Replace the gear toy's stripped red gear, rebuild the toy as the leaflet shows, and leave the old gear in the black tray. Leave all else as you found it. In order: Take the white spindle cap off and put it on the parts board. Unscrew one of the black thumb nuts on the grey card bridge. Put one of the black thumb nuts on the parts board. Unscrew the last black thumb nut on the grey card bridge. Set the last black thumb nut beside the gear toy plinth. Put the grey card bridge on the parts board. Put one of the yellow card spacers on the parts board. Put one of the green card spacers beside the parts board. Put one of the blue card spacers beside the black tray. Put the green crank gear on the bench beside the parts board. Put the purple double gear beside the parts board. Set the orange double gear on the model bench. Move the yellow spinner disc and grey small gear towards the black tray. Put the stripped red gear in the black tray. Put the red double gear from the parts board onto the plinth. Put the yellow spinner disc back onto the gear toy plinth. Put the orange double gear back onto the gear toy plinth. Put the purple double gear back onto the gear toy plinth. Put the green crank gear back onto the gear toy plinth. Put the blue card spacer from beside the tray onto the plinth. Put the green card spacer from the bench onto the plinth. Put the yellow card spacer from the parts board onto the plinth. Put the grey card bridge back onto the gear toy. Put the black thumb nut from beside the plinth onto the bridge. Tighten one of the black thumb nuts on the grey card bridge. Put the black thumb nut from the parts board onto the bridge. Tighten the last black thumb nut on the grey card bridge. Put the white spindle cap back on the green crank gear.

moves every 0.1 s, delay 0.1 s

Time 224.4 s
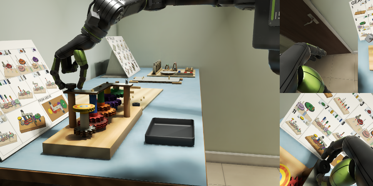C512 R452534445499600500404499528033t515523624i524571626m506571625r490540566l479539560e510470504 L507459396500600499594500535096t515512623i521394624m504394625r487393622l472396602e552443339

R501499499501554500500
R501499500500553499500
R502500500500554499500e490510451
R502500499501554499500e494505451
R503500499501552499500e497498452
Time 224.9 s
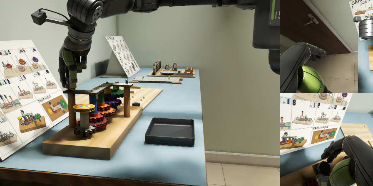C512 R452534445499600500463500593033t515523624i524571626m506571625r490540566l479539560e504473484 L508458396500600499594500535096t515512623i521394624m504394625r487393622l472396602e551443339

R502498499500550500500
R501496499500535501500
R503500500500514500500
hold
R502499501500500500500
